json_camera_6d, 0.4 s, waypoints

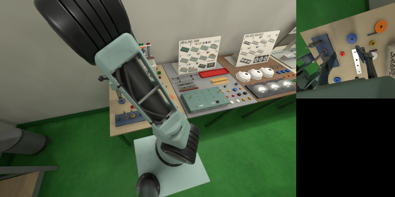R -191 -19 709, 2 57 82, -23 -80 56, 76. Base. Camera 704, 0 -56 -83
{"arm": {"position": [-0.191, -0.019, 0.709], "rotation": [-0.973, 0.196, -0.118, -0.229, -0.798, 0.557], "gripper": 0.076}, "base": [0.000, 0.000, 0.000]}

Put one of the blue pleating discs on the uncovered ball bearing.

{"arm": {"position": [-0.215, -0.017, 0.773], "rotation": [-0.974, 0.193, -0.123, -0.228, -0.804, 0.549], "gripper": 0.076}, "base": [0.000, 0.000, 0.000]}
